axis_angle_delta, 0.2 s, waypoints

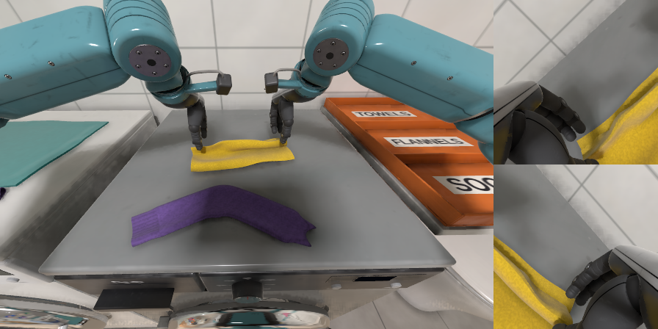R 649 -83 53, 0 0 -100, 98 18 0, 34, tips 15 22 124, 21 70 126, 4 71 125. L 622 111 53, 0 0 -100, -99 -10 0, 34, tips 15 -22 124, 21 -70 125, 4 -71 125. Base. Head 0 40. Camera 283 0 259, 76 0 -65, 0 -100 0

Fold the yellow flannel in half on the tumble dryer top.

right position: -0.2 0.1 -2.0; rotation: 0.12 0.08 0.99 0.4; gripper: 1.3; thumb: 0.1 0.9 -0.2; index: 0.0 -0.7 -0.2; middle: 0.0 -0.3 -0.1
left position: -0.1 -0.1 -2.0; gripper: 1.3; thumb: 0.1 -1.1 -0.3; index: -0.1 0.6 -0.2; middle: 0.0 0.3 -0.1
base: 0.0 0.0 0.0
head: 0.1 0.0
